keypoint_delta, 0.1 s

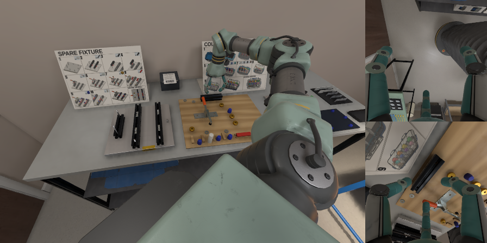R 166 455 644, 0 100 0, 23 0 -97, 70, tips 0 -43 147, 37 22 146, -37 22 146. L -437 227 -95, 0 100 0, 73 0 68, 142, tips 0 82 147, 71 -41 147, -71 -41 147. Base. Head -43 49. Camera 551, 0 75 66, 100 0 0

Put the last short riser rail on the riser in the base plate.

R515517508507500505492500493t500500500i500500500m500500500 L500500500 B500500500
